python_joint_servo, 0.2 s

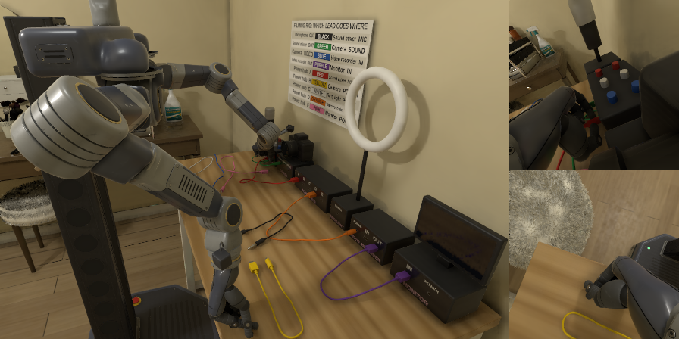R joints 97 94 -141 113 -133 51 50, 251 -495 26, 61 -35 -71, -77 -3 -64, 0, tips 30 55 118, 19 40 121, 6 45 63, -10 43 56, -22 42 51. L joints 19 79 -124 66 -123 89 -17, 559 275 30, 28 18 -94, 11 -98 -16, 1, tips 16 -35 106, 19 -56 108, 7 -45 63, -10 -42 56, -22 -42 51. Torso joints 581. Base. Camera 131 -900 567, 27 87 -43, 96 -29 0
right.servo_j([1.694, 1.639, -2.453, 1.978, -2.318, 0.884, 0.881])
right.gripper.move(0.000)
right.move_thumb(0.030, 0.055, 0.118)
right.move_index(0.019, 0.040, 0.121)
right.move_middle(0.006, 0.045, 0.063)
right.move_ring(-0.010, 0.043, 0.056)
right.move_little(-0.022, 0.042, 0.051)
left.servo_j([0.335, 1.387, -2.168, 1.156, -2.144, 1.557, -0.302])
left.gripper.move(0.001)
left.move_thumb(0.016, -0.035, 0.106)
left.move_index(0.019, -0.056, 0.108)
left.move_middle(0.007, -0.045, 0.063)
left.move_ring(-0.010, -0.042, 0.056)
left.move_little(-0.022, -0.042, 0.051)
torso.move(0.581)
base.move(0.000, 0.000, 0.000)

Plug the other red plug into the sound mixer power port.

right.servo_j([1.689, 1.638, -2.452, 1.976, -2.314, 0.887, 0.880])
right.move_thumb(0.022, 0.077, 0.105)
right.move_index(0.025, 0.015, 0.102)
right.move_ring(-0.011, 0.043, 0.055)
right.move_little(-0.021, 0.042, 0.051)
left.servo_j([0.324, 1.385, -2.164, 1.121, -2.142, 1.547, -0.325])
left.gripper.move(0.000)
left.move_thumb(0.019, -0.045, 0.102)
left.move_index(0.020, -0.046, 0.102)
left.move_middle(0.007, -0.045, 0.062)
left.move_ring(-0.011, -0.043, 0.056)
left.move_little(-0.021, -0.042, 0.051)
